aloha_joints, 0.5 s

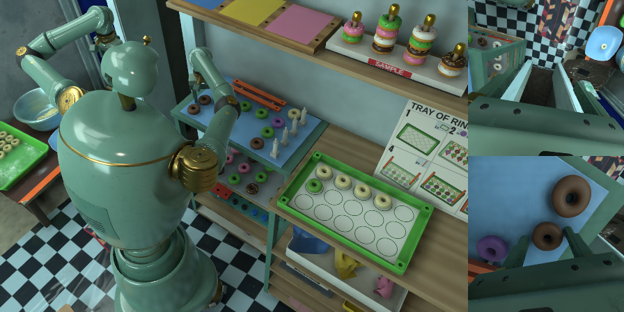R joints 90 -15 -73 49 106 -118 64, 557 103 23, 0 0 -100, -59 81 0, 68. L joints 140 84 -110 117 148 -130 80, 407 421 169, 0 0 -100, 1 100 0, 110. Torso joints 219. Base. Camera -355 -700 1105, 51 38 -77, 56 -83 -3
[2.450, 1.470, -1.912, 2.036, 2.587, -2.271, 1.394, 1.00, 1.564, -0.259, -1.277, 0.854, 1.855, -2.064, 1.124, 0.62, 0.219, 0.000, 0.000, 0.000]

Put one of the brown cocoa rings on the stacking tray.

[2.450, 1.470, -1.912, 2.036, 2.587, -2.271, 1.393, 1.00, 1.562, -0.252, -1.280, 0.872, 1.851, -2.062, 1.132, 0.44, 0.219, 0.000, 0.000, 0.000]
